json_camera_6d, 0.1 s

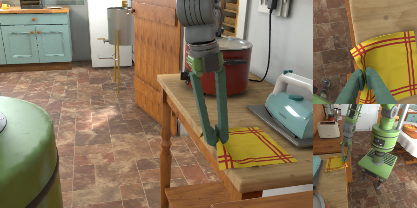R 151 80 816, 19 90 39, 96 -25 11, 2. Camera 1287, 1 -93 -36
{"arm": {"position": [0.151, 0.080, 0.816], "rotation": [-0.196, -0.351, 0.916, 0.961, -0.254, 0.109], "gripper": 0.002}}

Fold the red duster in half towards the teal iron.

{"arm": {"position": [0.155, 0.078, 0.817], "rotation": [-0.198, -0.358, 0.912, 0.978, -0.134, 0.159], "gripper": 0.000}}
